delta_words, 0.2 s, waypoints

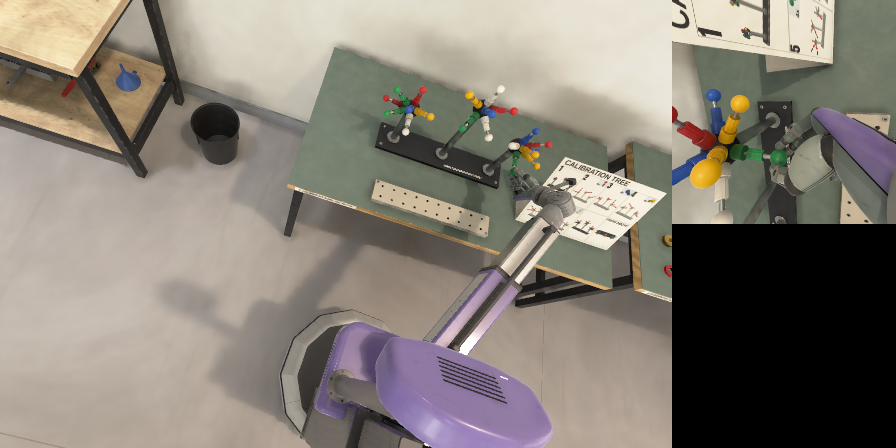R 869 1039 623, -40 22 89, 38 92 -6, 17, tips 15 31 121, 23 64 122, 6 63 125, -8 29 64, -17 31 57. Base. Camera 1960, 19 92 34, 98 -20 0

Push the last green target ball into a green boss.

R right 1 up 1 away 4 tipaway 0 close 14t501517493i499494498m500489496r500500499l501500501 B500500500
